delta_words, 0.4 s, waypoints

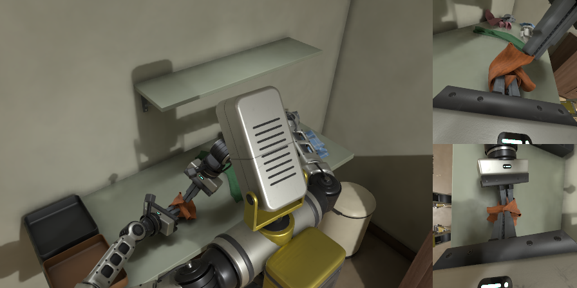R -91 817 799, -53 85 -7, -72 -41 55, 2. L -119 877 812, 59 28 76, 79 0 -61, 4. Base. Camera 917, 0 60 80, 100 0 0

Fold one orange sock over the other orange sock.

R right 15 down 25 near 12 tipaway 4 tipleft 5 open 2 L left 1 tipaway 0 close 1
